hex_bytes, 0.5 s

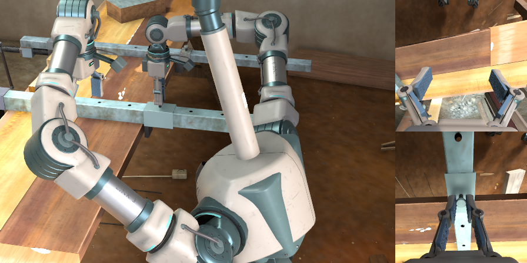R -105 941 1731, 0 100 0, -19 0 -98, 17. L -244 718 1278, 0 100 0, -40 0 -92, 96. Base. Camera 1825, 0 52 85, 100 -1 0

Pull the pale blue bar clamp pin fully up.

8008007D9800800800DC9800800800800800800000800800800
